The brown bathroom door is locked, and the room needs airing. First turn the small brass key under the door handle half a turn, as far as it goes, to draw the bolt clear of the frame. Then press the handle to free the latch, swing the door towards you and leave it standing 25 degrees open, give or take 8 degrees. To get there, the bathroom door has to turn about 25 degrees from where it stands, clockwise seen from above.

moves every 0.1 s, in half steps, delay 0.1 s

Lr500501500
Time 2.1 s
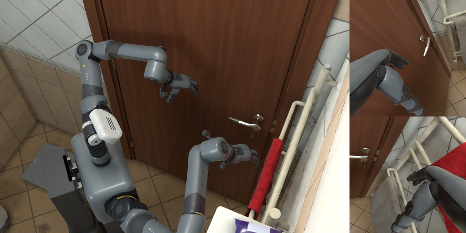C558 R547881434501600500594499534096t517487622i529606624m506607625r482607621e496840338 L497894517501600500406500465096t517513622i529394623m506393625r482393621e401867554

R507508510495494496500t500502501i500499501m500499500r500498500 L497498496t500499500i500501500r500504500
R515520525488482492500t500509502i500495501m500497500r500495500 L492494489t500490503i500505502m500503501r501506500
R524538547482468487500t500504501i500496501m500495500 L486490482t500498501i500502501m500503500r500502500
R534558569478456481500t500503501i500496501m500495500r500496500 L482488478502500501500t500495501i499506501m500505500r500505500
R537572577477448478500t500504500i499494500m500495500r500495500 L478484476t500492500i499510500m500509499r501510500
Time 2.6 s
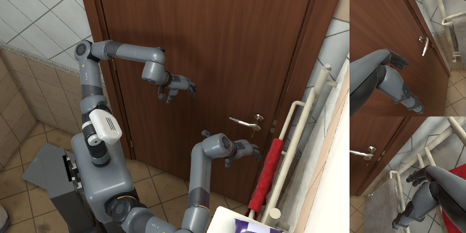C558 R552889443511599489584496554093t517493623i529601625m506602625r482602621e503839346 L494892513501600500406501465095t517508623i529398625m506397625r482398621e400865554

R534578573477446478500m500495500r500495500e544512561 L475482473499502502500t500489500i499511500m500511500r501512500
R529580571482446478500t500505500i500496500m500495500r500495500e542518557 L471482469t500491500m500512500r501512500
R524582571486446478500t500504500i500495500m500494500r500495500e542528553 L466480464i499506499m500512500r501511500
R521584567488446479500t500508500i499495500m500491500r501491500e539536549 L464478463t500496499i499510500m500512500r501512500
R523584564491446478500t500505500i500495500m500495500r500495500e537542544 L462476464t500491500i499511500m500512500r501512500
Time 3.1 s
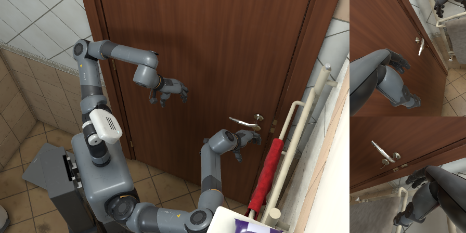C558 R561911462538591484546496589076t517501624i528592625m506594625r483593621e515845362 L486887505500600500406500466066t517496624i527413625m506414625r484417621e399862553

R523586564493444477500t500508500i499492500m500492500r501492500 L459474465t500489500i499511500m500512500r501512500
R518590559496444476500t500506500i500495500m500494500 L457476464t500490500i499511500m500512500r501512500
R514594555498444472500t500509500i500495500m500497500r500495500 L456478466t500491500i499512500m500512500r501512500
R512596554501442470500t499500500m500498500r500498500 L456478466t500490500i499513500m500512500r500505500
R510590549505444467500t500504500i499493500m500494500r501494500 L459480470t500490500i499506500m500505500r500506500
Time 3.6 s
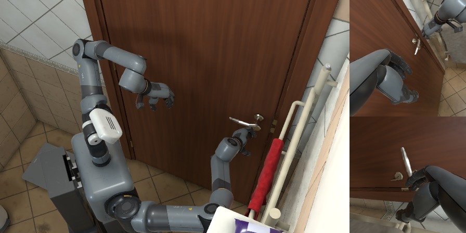C558 R567935480562578507494496600058t517511624i527585625m506586625r484585621e524864372 L475881495500600500406500466033t517482624i525432625m506433625r486434621e398860552

R508588539508444464500t500508500i499488500m500488500r501489500 L461484471501500503500t500489500i499506500m500505500
R510580531512446461500t500510500i499488500m500488500r501488500 L465488475t500497499i500504499
R511570523515450458500t500510500i499489500m500488500r501488500 L469490481t501487496i499511497m500507498
R512560517517454455500t500509500i499495500m500495500r500495500 L479494488t500496500i500501500m500501500
R514554513520458452500t500503500i500496500m500495500r500496500 Lt500491498i500504499m500502499
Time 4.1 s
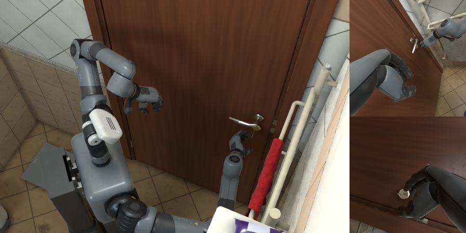C558 R570952490573553543450498587034t517520624i526571625m506571625r485571621e523896369 L466878489500600500406500466012t517469622i525442623m506440624r486438621e397858551

R515542511527464453500t500504500 Lt501485495i499507497m500504498
R514532507534472452500t500505498i500495499m500497499 L499500502t500502500i500498500m500499500
R510522502536482462500t501512497i499493498m500496499 Lt499506502
R504516502532492475500t500501500i500501500m500499500 Li501493503m500496502
R501508503520498485500i500503501m500501501
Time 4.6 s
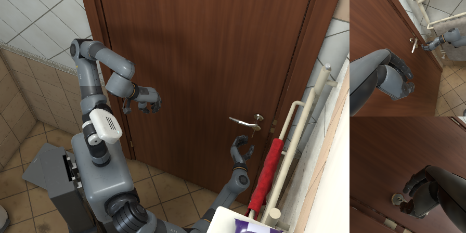C558 R572960494570505572428500570018t517531622i525564624m506566624r486568621e499938379 L466878489499600500406499466012t517468623i525439624m506439624r486438621e397858551

Lt500501501
R503500499503502499500m500501500
hold
R500500500t500501500i500499500m500499500r500499500
R504496511t500505500i499494500m500495500r500495500
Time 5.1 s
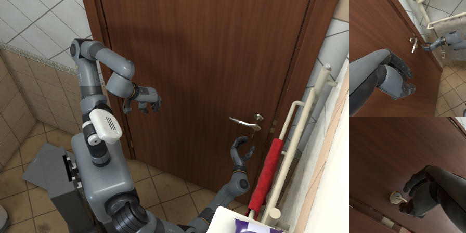C558 R573960494570500571429499570025t517526624i525568625m506568624r486568621e497939381 L466878489499600500406499466014t517469624i525438625m506438625r486438621e397858551

R510492525
R517492534500498500500t500505500i499494500m500495500r500495500
R518494542t500504500i499494500m500495500r500495500
R513498537t500504500i499494500m500495500r500495500
R510500527t500504500i499493500m500495500r500494500
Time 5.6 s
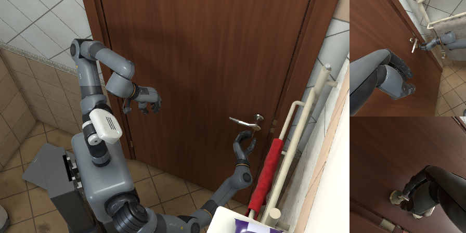C558 R576959503569500572428499569010t517533624i525558625m506560625r486560621e500935392 L466878489499600500406499466014t517469624i525438625m506438625r486438621e397858551

R506502516t500505500i499493500m500495500r500494500
R505500509t500505500m500495500r501494500
R505500504t500500499i500499499m500495500r500495500
Rt501508497i499492497m500498499r501493500
R502500501t502521492i499485494m500496497
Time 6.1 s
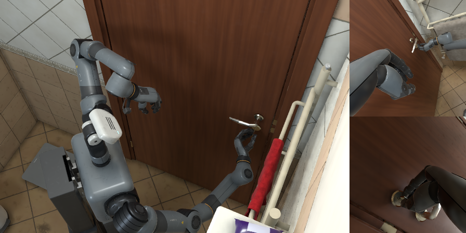C558 R577959506569500572428499569003t517535624i524554625m506554625r487552621e501934396 L466878489499600500406499466014t517469624i525438625m506438625r486438621e397858551

Rt504532485i498479490m500493495
Rt505534483i498478489m500492495
R500498500506500511500t505533484m500492496
R500498500513502528500
R500496500522502548500
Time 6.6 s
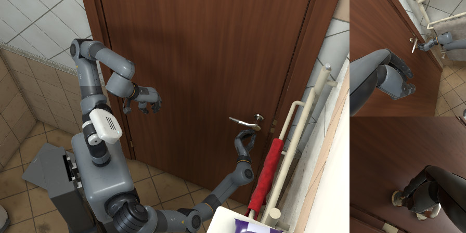C558 R577959506569504572429489569000t516538623i524553625m506555624r487548621e501934397 L466878489499600500406499466014t517469624i525438625m506438625r486438621e397858551

R503494499530500567500i498478490
R503492499536502579500
R504492497541502588500
R506494496542502590500
R508494497542502590500e487510509
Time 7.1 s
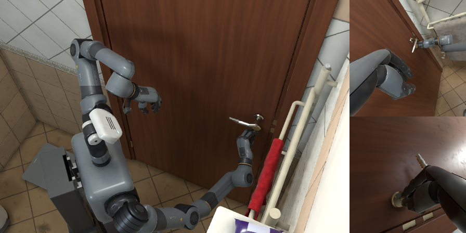C558 R577959506558525577457429555000t516538623i524553625m506555624r487548621e499934400 L466878489499600500406499466014t517469624i525438625m506438625r486438621e397858551

R508496497541502592500
R509496495541502592500
R511498496539502591500
R511500496540502589500
R511504496542500590500
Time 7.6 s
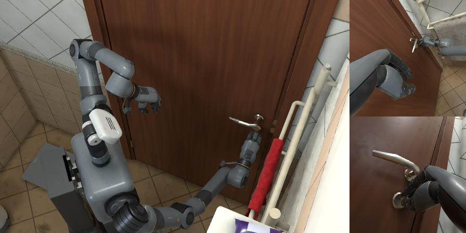C558 R577958506529531591542411517000t516537623i524552625m506555624r487548621e494938403 L465877489499600500406499466014t517469624i525438625m506438625r486438621e396858551

R511506496541500592500
R508506497539500591500
R508508497538500589500
R508510497536500583500
R505510498530498572500
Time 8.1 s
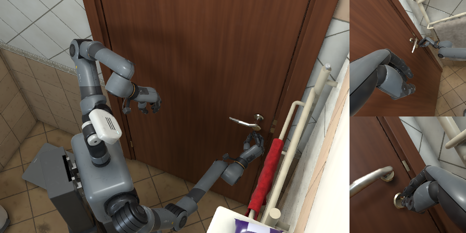C558 R578957505511509599595471492000t516537623i524552625m506555624r487548621e486943403 L465877489499600500406499466014t517469624i525438625m506438625r486438621e397858551

R503508499525498560500
R503508499520498547500
R503506499513498528500
R500506500503498512500t507533484
hold
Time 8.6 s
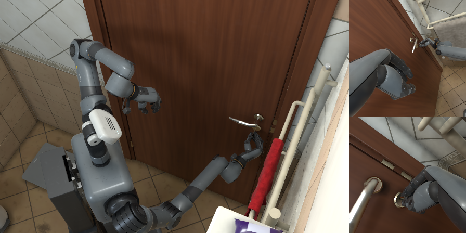C558 R578958505510496599599509491000t516537623i524552625m506555624r487548621e481944406 L465878489499600500406499466014t517469624i525438625m506438625r486438621e397858551

R500504500498498499500
R502502501500500500500
hold
hold
hold
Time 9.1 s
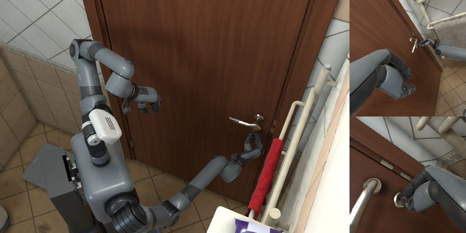C558 R578958505510496599599510490000t516537623i524552625m506555624r487548621e480944407 L465878489499600500406499466014t517469624i525438625m506438625r486438621e397858551

hold
R503502499497496496500t504519493i499488495m500495498
R503504499496496494500t500502500i500499500m500499500
R502504496t500499500i500501500m500501500r500501500
R499504493t500499500i500501500m500502500r500502500
R489500481t500499499i500505501m500503500r500503500
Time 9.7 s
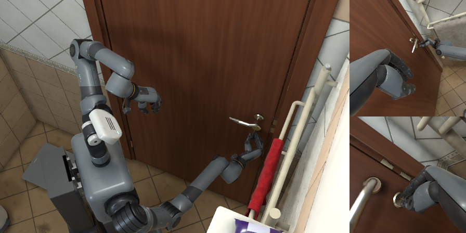C558 R578958505509497600599508491004t516534624i524553626m506555624r487548621e482944405 L466878489499600500406499466014t517469624i525438625m506438625r486438621e397858551

R478496467498500495500t500499499i500505500m500504500r500504500
R466486455490502473500t500494499i501514498m500508500r499510500
R456476453482502449500t500489500i502520497m500513500r498521501
R456472466479502437500t500485500i502520498m500514500r498522500
R462474482478504430500t501485500i502517499m500515500
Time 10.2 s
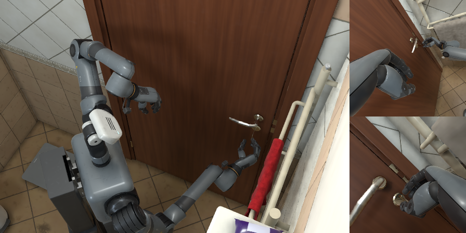C558 R571955494511504599598482490024t516526623i525567624m506567624r486564622e474951396 L466877489499600500406499466014t517469624i525438625m506438625r486438621e397858551

R469474494477504427500t501490500i501509501r499510499
R471474500475504426500r499506500
R472472502475504426500i500501500
R475474506476504429500r500502500
R478474514476504429500i500499500
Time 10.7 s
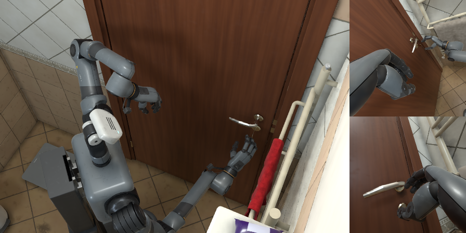C558 R562948493524517595559419499048t517514623i527579624m506579624r485579621e475952388 L466878489499600500406499466014t517469624i525438625m506438625r486438621e397858551

R479476521476504429500
R484474534476504429500
R489474548478504434500t500503500i500498500m500498500r500497500
R500476566486502458500t500509500i499492500m500492500r501491500
R510484578494500484500t500512500i499488500m500489500r501488500
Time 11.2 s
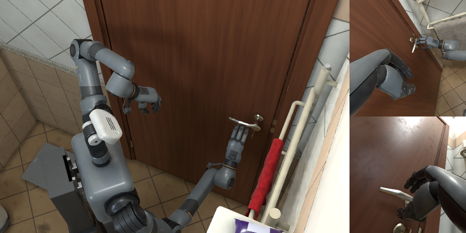C558 R560942504539517591504401516043t517517623i526576625m506576624r485576621e483947393 L466878489499600500406499466014t517469624i525438625m506438625r486438621e397858551

R515494567498500495500t500511500i499488500m500489500r501488500
R513502544t500510500i499490500m500495500r500500499
R509502519t500507500i500495500m500504500
Rt500502500i500496500r500505500
Rt500503500
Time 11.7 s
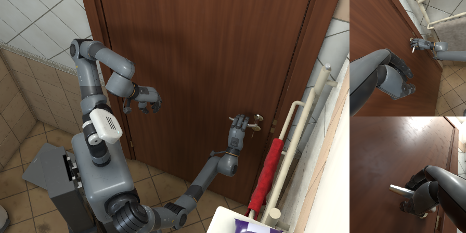C558 R562941515539516591502401517020t517530624i525563625m506571624r485572621e487942404 L466878489499600500406499466014t517469624i525438625m506438625r486438621e397858551

Rt500504499i500496499m500495500
Rt500502500i500499500m500497500r500497500
R501510498496500494500i500501500m500493500r500495500
R503530495491500482500r500495500
R506540492485500471500i500501500m500495500r500495500
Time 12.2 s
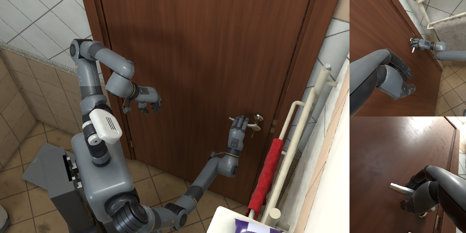C558 R563944514540517590496402520017t517532623i525565625m506566624r486568621e488941403 L466878489499600500406499466014t517469624i525438625m506438625r486438621e397858551

R511540490481500460500m500498500r501494500
R517538492478500457500t501509497i499490497m500499499r500496499
R521536492477500456500t502518494i499484496m500497499r500496499
R519530487481502465500t502518493i499484495m500497498r500496499
R513524482487502476500t501511496
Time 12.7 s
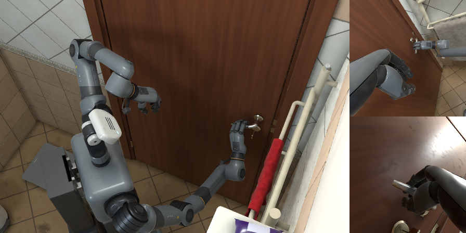C558 R566950513546516587463414535004t518543620i525564625m506562623r486564621e495936405 L465878489499600500406500466014t517469624i525438625m506438625r486438621e397858551

R501518474492504489500t500503499i499488497
R491516463495506496500t499497502i499491498m500500501
R482514449497506501500t499496502m500501501
R472512436496506503500t499495502i499491498
R467512429495504502500t499485505i500497500m500500502r500499500
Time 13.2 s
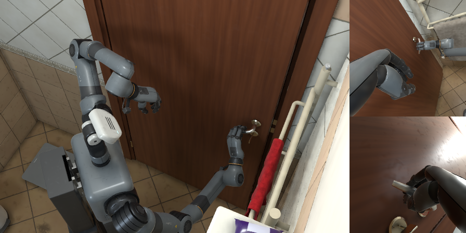C558 R561951503551517584459419541001t518546620i525564625m506562623r486562621e490944391 L465878489499600500406499466014t517469624i525438625m506438625r486438621e396858551

R464514430494504504500m500500501
R463512434496504505500i500495499m500500501
R460510435495502506500i499491498
R459508437497502507500i499489498
R456506439501504512500i499487498
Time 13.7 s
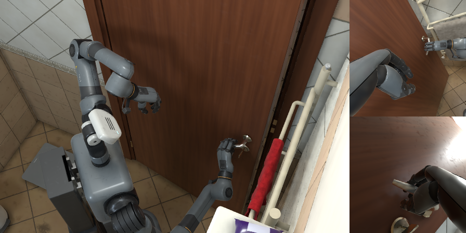C558 R549951486552523582464419546017t517532624i526569626m506562625r486562621e478950370 L465878489499600500406499466014t517469624i525438625m506438625r486438621e397858551

R451504439504504515500i499486497
R448502442506502516500i499484497
R448500447508502517500i499484496
R449498449509502518500i499485496
R451496455511502519500i499486496
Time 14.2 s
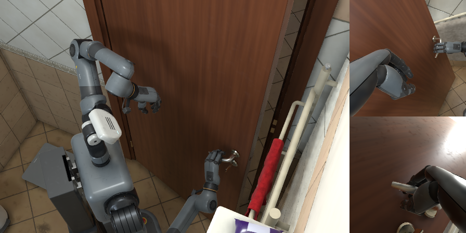C558 R534949472551526582478412542013t517532624i525562625m506562625r486562621e461952356 L465878489499600500406499466014t517469624i525438625m506438625r486438621e397858551

R452496460513502519500i499488496
R457496464514502518500
R462494469514502518500
R468492474516500518500i500495499
R474494481517500517500i500497500r500502501
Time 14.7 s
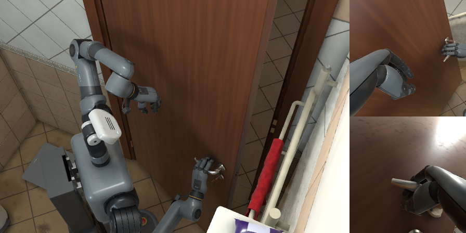C558 R521946464548524584494405530010t517532624i524556623m506562625r486560620e444951351 L465877489499600500406499466014t517469624i525438625m506438625r486438621e397858551

R477496483516500514500i500498500r500503501
R480494486515498511500i500498500
R484494488511498510500i500499500r500503501
R489498490508500506500r500504502
R494498493506500505500i500499500
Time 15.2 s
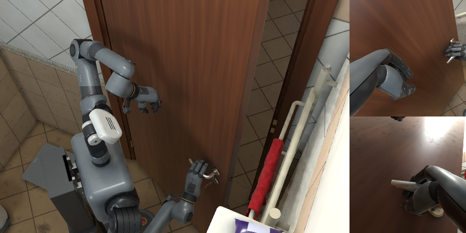C558 R515944461546520586504402520011t517532624i525558624m506562625r486560620e435950351 L466878489499600500406499466014t517469624i525438625m506438625r486438621e397858551

Ri500500499r500504502
Ri500501500
Rr500504501
Ri500501500
Rt500496500i500505500m500504500r499507500
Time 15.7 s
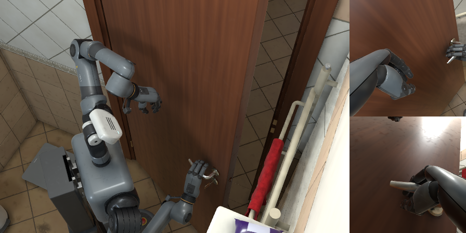C558 R515944461546519587505402519012t517532624i525560624m506562625r486563622e435950351 L466878489499600500406499466014t517469624i525438625m506438625r486438621e397858551

R498496499t500490500i501512500m500509500r499509500
R499494497t500485500i502519500m500514500r499515500
R499492497t500482499i502519500m500515500r498519499
R494490489t500486499i501513500m500514500r498518499
R487494476r498519497
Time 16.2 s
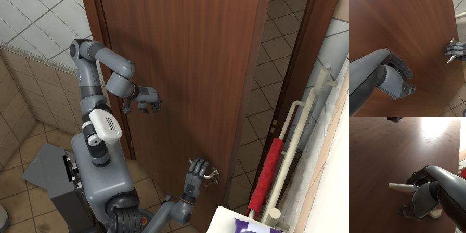C558 R515942459546519587505402519051t517514623i527582624m506579625r484584621e434949350 L466878489499600500406499466014t517469624i525438625m506438625r486438621e397858551

R477500460t500496500r500504500
R467502443r500496501
R464502430
R464502426r500495501
R469502426r500498500
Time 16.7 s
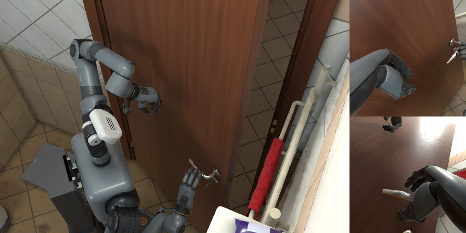C558 R506942443546519587505402519058t517509623i527584624m506584625r484585621e424939338 L466878489499600500406499466014t517469624i525438625m506438625r486438621e397858551

R476500425
R485500429
R492498441
R496498463
R499500484
